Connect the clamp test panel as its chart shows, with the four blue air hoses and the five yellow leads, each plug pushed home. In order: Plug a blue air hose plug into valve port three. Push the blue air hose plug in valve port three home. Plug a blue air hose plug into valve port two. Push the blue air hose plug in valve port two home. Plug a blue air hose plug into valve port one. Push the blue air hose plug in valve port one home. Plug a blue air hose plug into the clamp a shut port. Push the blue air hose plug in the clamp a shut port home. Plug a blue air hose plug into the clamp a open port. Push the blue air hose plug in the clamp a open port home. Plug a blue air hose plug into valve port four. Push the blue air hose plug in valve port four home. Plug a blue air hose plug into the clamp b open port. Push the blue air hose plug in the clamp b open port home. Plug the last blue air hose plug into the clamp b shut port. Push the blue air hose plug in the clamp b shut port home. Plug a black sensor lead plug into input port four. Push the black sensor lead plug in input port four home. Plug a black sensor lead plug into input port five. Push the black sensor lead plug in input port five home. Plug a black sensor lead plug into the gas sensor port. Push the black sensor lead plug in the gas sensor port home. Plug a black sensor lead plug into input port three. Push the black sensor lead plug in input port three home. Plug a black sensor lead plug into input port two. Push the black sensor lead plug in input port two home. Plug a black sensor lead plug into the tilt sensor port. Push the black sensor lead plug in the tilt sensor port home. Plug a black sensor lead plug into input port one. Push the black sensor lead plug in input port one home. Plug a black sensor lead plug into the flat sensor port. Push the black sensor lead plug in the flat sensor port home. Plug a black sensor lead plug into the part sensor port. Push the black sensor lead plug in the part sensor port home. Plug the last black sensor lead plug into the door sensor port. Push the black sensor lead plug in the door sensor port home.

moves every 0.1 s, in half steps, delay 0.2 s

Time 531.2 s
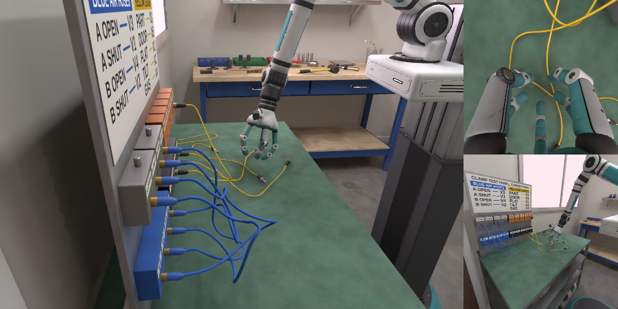C527 R523616472476589461471531590050t500467647i532490646m519526647r480527647l469490646e577466496

R498498507486454511500
R498500507486452511500
R496500508489452511500
R496500508490452510500
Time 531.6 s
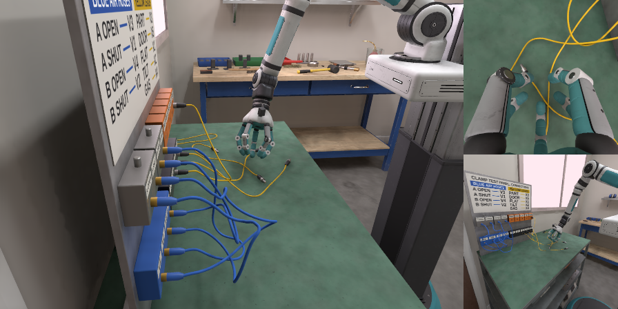C527 R522616473486582445438536570050t500467647i532490646m519526647r480527647l469490646e574472504

R496500508491452512500
R496498508491452512500
R495498507491452512500
R497498505493452511500
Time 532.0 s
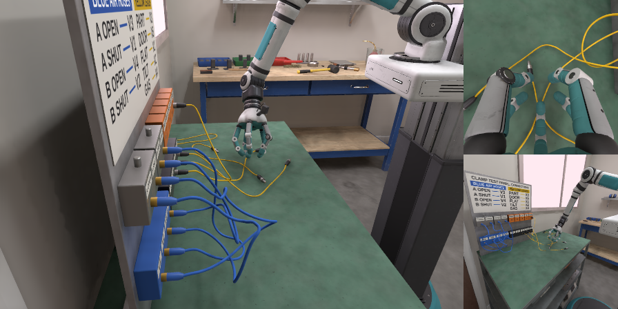C527 R521616474501577436415534540050t500467647i532490646m519526647r480527647l469490646e570479507

R497498505494452512500
R495498507494452512500
R495500507496452511500
R494500505496454508500
